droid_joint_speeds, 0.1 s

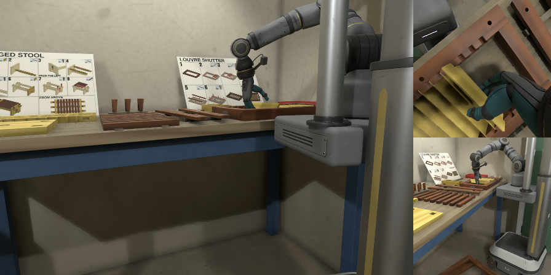R joints 19 47 76 111 -61 80 -26, 361 160 842, 25 -77 -59, -15 57 -81, 43, tips 13 11 105, 18 67 105, 4 67 105. Torso joints 455. Base. Camera -605 500 893, 98 -13 -17, -14 -99 -2

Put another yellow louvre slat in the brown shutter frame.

[-0.01, -0.02, 0.02, -0.01, 0.03, 0.02, 0.01, 0.46, 0.000, 0.000, 0.000, 0.000, 0.000, 0.000, 0.000, 0.000, 0.000, 0.000, 0.000, 0.000, 0.00]
